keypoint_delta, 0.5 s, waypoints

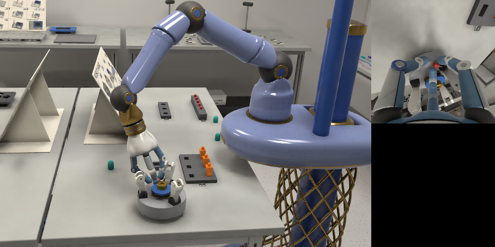R -60 642 1100, 37 92 -11, 89 -38 -26, 22, tips 0 -20 146, 17 9 147, -17 9 147. Base. Camera 1526, 2 39 92, 100 -4 0

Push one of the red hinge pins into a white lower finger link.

R481502515505497498497501500t500502501i499500500m501499500 B500500500
